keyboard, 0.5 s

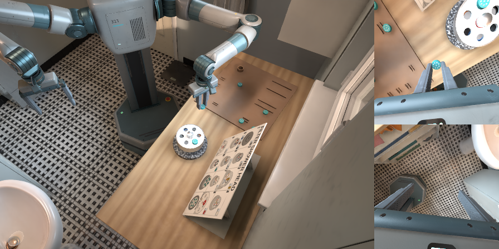R -566 837 642, 0 100 0, -94 0 -35, 128. L 62 967 746, 0 100 1, -84 1 -54, 25. Base. Camera 1088, -1 84 55, 100 1 0

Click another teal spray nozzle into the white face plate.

R> a1 L> a63 r8 s87 x11
